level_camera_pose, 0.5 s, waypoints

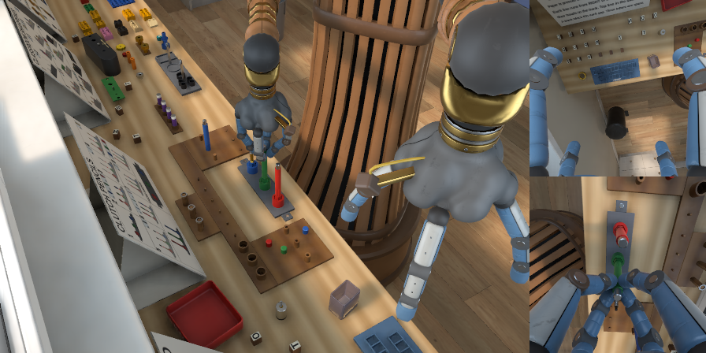R -19 883 945, 0 100 0, -98 0 21, 9, tips 0 -15 178, 15 0 178, 0 14 178, -14 0 178. L 204 540 405, 0 100 0, -89 0 45, 195, tips 0 110 179, 110 0 179, 0 -110 179, -110 0 179. Camera 1020, -1 72 70, 100 2 0
R495721486500600500402500521009t500500500i500500500m500500500r500500500 L551635351500600500411500545195t500500500i500500500m500500500r500500500

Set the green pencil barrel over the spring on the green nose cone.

R495721487500600500448500586014t500497501i503500500m500503500r497500500
